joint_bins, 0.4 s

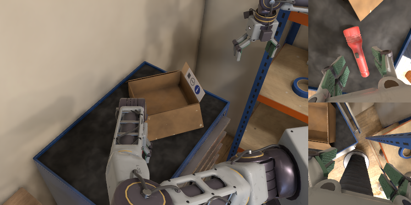R joints 127 11 -103 83 -54 90 -112, 503 74 284, 0 0 -100, 0 -100 0, 112. L joints 42 128 -56 132 106 -67 -6, 297 526 68, 0 0 -100, -25 -97 0, 71. Torso joints 379. Camera -276 562 966, 66 -11 -74, -16 -99 1

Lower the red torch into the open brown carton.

128 128 128 128 128 128 128 255 120 120 116 127 114 144 133 156 128
